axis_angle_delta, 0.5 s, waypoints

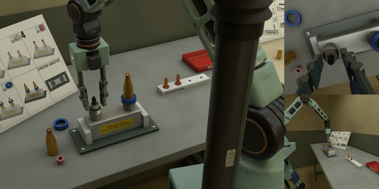R 464 287 139, -1 0 -100, 22 -98 0, 40. Base. Camera -476 335 775, 82 -17 -55, -21 -98 -2

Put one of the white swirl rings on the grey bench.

position: 0.0 0.0 0.0; gripper: 1.4
base: 0.0 0.0 0.0
